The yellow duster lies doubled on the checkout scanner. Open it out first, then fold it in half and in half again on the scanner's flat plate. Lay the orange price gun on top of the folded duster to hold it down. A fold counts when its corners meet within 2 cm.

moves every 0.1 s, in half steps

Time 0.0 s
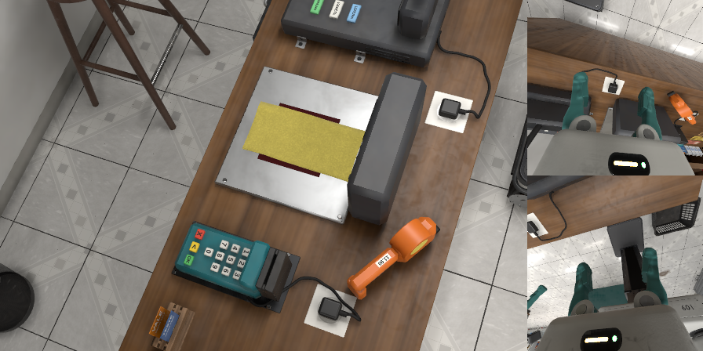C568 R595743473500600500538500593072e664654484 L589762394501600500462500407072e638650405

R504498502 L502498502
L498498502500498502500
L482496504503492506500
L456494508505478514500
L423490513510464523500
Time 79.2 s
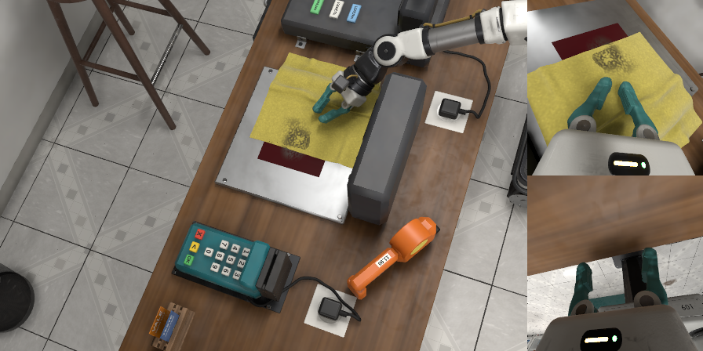C568 R596803473500600500538500593072e664713484 L482804400425555464458501591011e597754413

hold
hold
hold
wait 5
L502506504
L502514504502500500500
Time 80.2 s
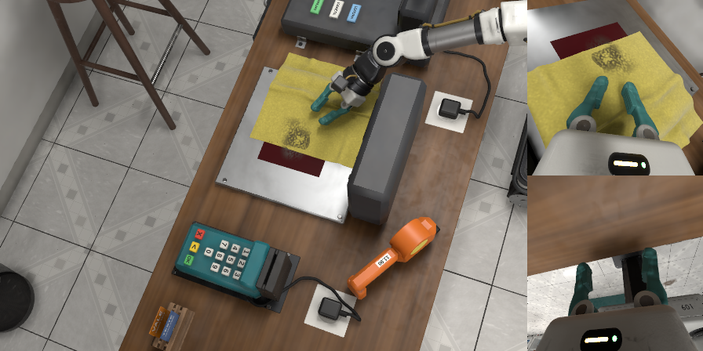C568 R596803473500600500538500593072e664713484 L481805400425555464458501591020e596755413

L504518504
L506514503500500498500
L509508511500500496500
L513502517502500496500
L518502523503500494500
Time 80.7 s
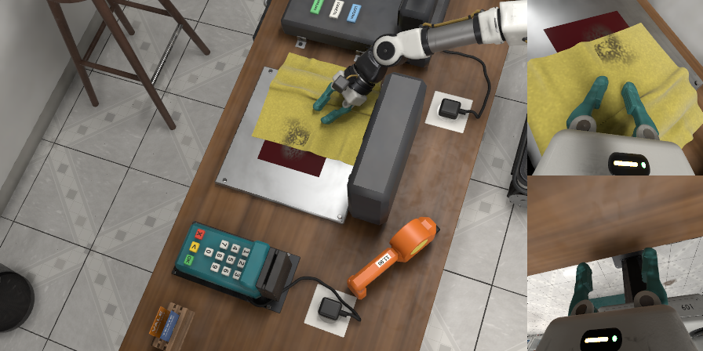C568 R596803473500600500538500593072e664713484 L483808402426558465458500591020e596756414

L518502525503500492500
L518502527503500492500
L518500527503500492500
L516496519
L511488509502500496500
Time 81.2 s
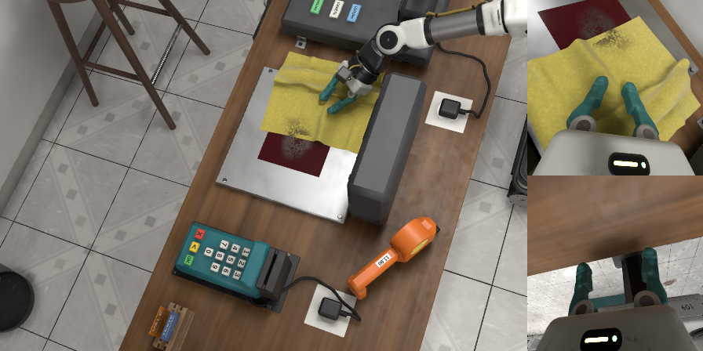C568 R596803473500600500538500593072e664713484 L486808408429562467458501591020e597752415

L506478496500494500500
L504472482500486502500
L505476463498474502500
L506484449496466504500
L507494441493464509500
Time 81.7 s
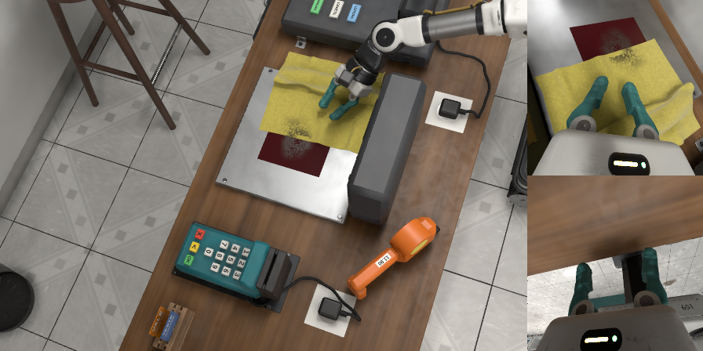C568 R596803473500600500538500593072e664713484 L487803399436561453441500581020e597754415

L505500441491466511500
L506504447489470511500
L504506455489474511500
L504504474493484509500
L505500490496494504500
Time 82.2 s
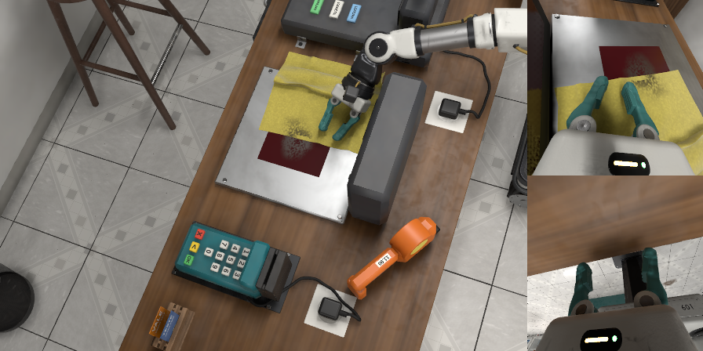C568 R595803473500600500538500593072e664713484 L487805388443552437426500567020e594767415

hold
hold
hold
hold
L506500499500498500522
L508500497502496498500
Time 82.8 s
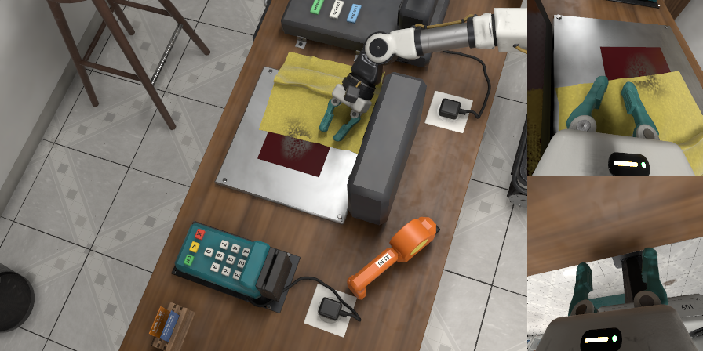C568 R596803473500600500538500593072e664713484 L487805388443552436425500566020e594766416

L510502495502496498500
L512502495502496498500
L510506499502496500500
L506508501
L504508502
